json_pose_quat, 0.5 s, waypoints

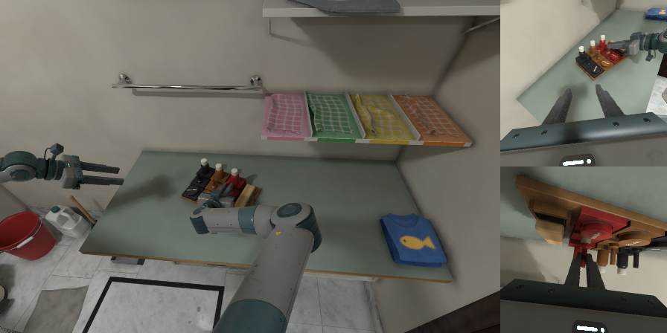R 751 28 84, 91 11 -40, -12 99 0, 13. L 561 380 220, 63 -43 -65, -57 -82 0, 60. Base. Camera 194 -301 834, 66 26 -71, 35 -94 -3
{"right": {"position": [0.751, 0.028, 0.084], "rotation": [0.549, -0.049, 0.834, 0.033], "gripper": 0.013}, "left": {"position": [0.561, 0.380, 0.220], "rotation": [0.125, 0.865, -0.272, 0.402], "gripper": 0.060}, "base": [0.000, 0.000, 0.000]}

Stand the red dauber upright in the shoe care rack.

{"right": {"position": [0.751, 0.028, 0.073], "gripper": 0.000}, "left": {"rotation": [0.129, 0.865, -0.271, 0.403]}, "base": [0.001, 0.000, 0.001]}
